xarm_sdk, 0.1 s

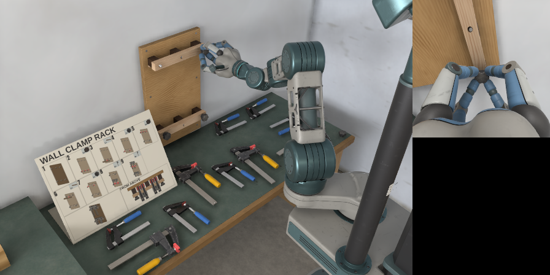R 763 50 413, 99 11 -1, 10 -84 53, 24, tips 0 -21 156, 24 0 156, 0 22 157, -19 0 156. Base. Camera -404 855 1119, 65 -45 -61, -57 -83 0
arm.set_servo_cartesian([762.8, 50.0, 413.2, 90.8, -57.9, 95.8])
arm.set_gripper_position(125)
arm.move_thumb(0.0, -20.9, 156.5)
arm.move_index(23.6, 0.0, 156.2)
arm.move_middle(0.0, 21.8, 156.7)
arm.move_ring(-19.3, 0.0, 156.5)
base.move(0.0, 0.0, 0.0)

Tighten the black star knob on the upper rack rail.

arm.set_servo_cartesian([763.2, 52.1, 416.4, 92.8, -82.4, 93.9])
arm.set_gripper_position(49)
arm.move_thumb(0.0, -10.2, 151.5)
arm.move_index(8.4, 0.0, 148.5)
arm.move_middle(-1.5, 3.8, 147.7)
arm.move_ring(-3.8, 0.0, 148.5)
